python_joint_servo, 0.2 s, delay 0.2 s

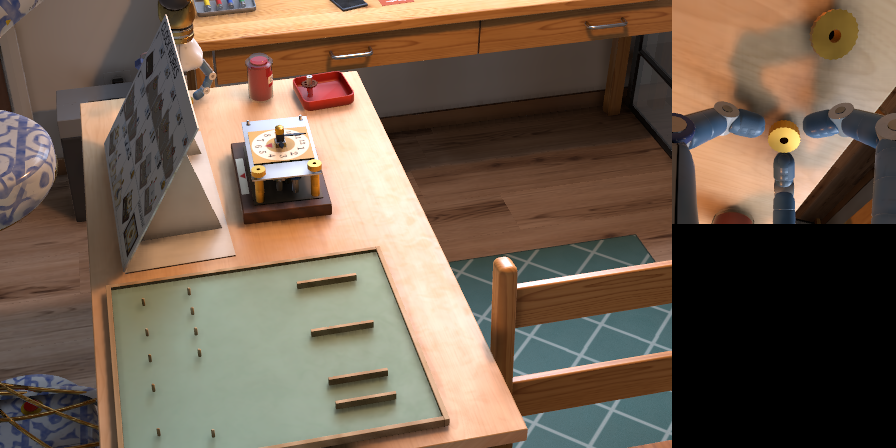R joints -34 65 16 71 -20 47 -28, 476 395 7, 0 0 -100, 11 99 0, 34, tips 0 -25 133, 21 12 132, -22 13 133. Torso joints 583. Base. Camera 420 -1661 1183, 14 79 -59, 98 -19 -2
arm.servo_j([-0.597, 1.134, 0.286, 1.234, -0.356, 0.826, -0.492])
arm.gripper.move(0.034)
arm.move_thumb(0.000, -0.025, 0.133)
arm.move_index(0.021, 0.012, 0.132)
arm.move_middle(-0.022, 0.013, 0.133)
torso.move(0.583)
base.move(0.000, 0.000, 0.000)

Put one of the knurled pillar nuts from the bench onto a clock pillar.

arm.servo_j([-0.600, 1.149, 0.282, 1.228, -0.358, 0.815, -0.490])
arm.move_thumb(0.000, -0.024, 0.132)
arm.move_index(0.022, 0.013, 0.132)
